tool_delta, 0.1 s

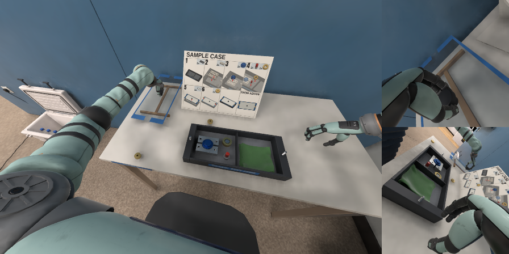R 459 419 238, 0 100 1, -87 -1 49, 43, tips 13 12 105, 18 67 105, 3 67 105. L -194 496 625, 0 100 0, -15 0 -99, 18, tips 12 -23 104, 19 -55 105, 4 -53 105. Base. Head 14 49. Camera 1400, -2 81 59, 100 2 0

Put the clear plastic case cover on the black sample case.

R500499500500500500501t500500500i500500500m500499500 L499505478500500500485t503482494i499514495m500504498 B500500500
